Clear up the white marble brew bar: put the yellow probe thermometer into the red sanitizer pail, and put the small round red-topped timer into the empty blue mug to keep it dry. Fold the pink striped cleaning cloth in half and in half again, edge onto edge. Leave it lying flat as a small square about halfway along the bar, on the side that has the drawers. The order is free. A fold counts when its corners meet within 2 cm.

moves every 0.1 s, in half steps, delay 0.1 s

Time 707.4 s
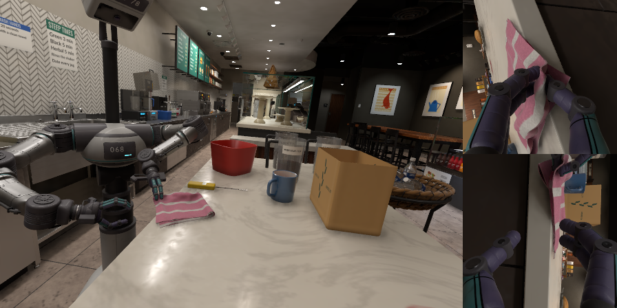C513 R434575381588521544519402509032t500478596i508521597m492521597e347552384 L449572401545547424476588540000t500505597i508497598m492496598e465524466

R501498498 L500498500t500495498i500505498m500504498
R508496496t500501500i500499500 L503490500t500489494i500510495m500509496
R517492490499502502500m500499500 L504482498t500483490i500514492m500513493
R525488486498504503500t500504499i500497499m500496499 L508474496t500481489i500516491m500515492
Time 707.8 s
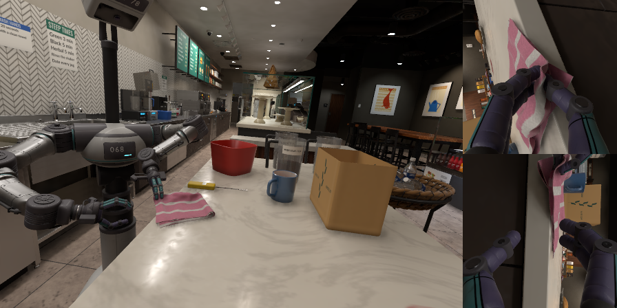C513 R436575379588521543519402509031t500478596i508521597m492521597e350552384 L450570401545547424476588540000t500504597i508498598m492496598e465523467

R530486482498504503500t500501500i500499500m500499500 L511468495502498501500
R533486482498504503500t500503500i500497500m500497500 L515466493506496505500t500482490i500515492
R535486483498506503500t500509498i500493499m500493499 L516466492512496507500
R535484483498506506500t500500501i500500501m500499500 L519466491516494509500
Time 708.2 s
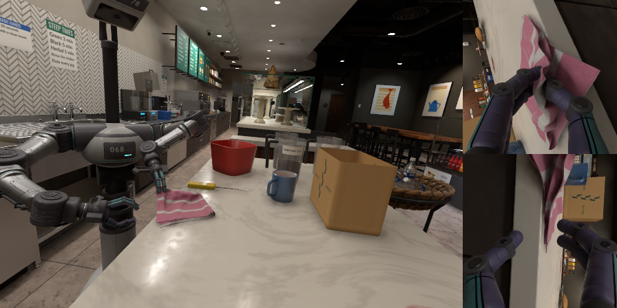C513 R443572376588524540522403510024t500482595i508518596m492518596e357550385 L453563400545552428473586544000t500504597i508498598m492497598e465518470

R533484482t500505499i500496499m500495499 L520468493519492511500
R527486483498504503500t500497501i500501500m500502500 L519472491517492510500
R521490488i500501500 L513478492513496509500
R512494494499502502500m500502501 L507488498508498506500
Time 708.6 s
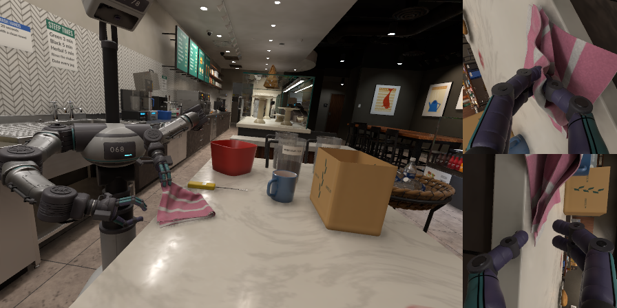C513 R448569373589527537525404510020t500484595i508516596m492515596e364548386 L456558398545562436465578551000t500504597i508498598m492497598e463514471

hold
hold
hold
R500498507t500498500i500501500m500502500
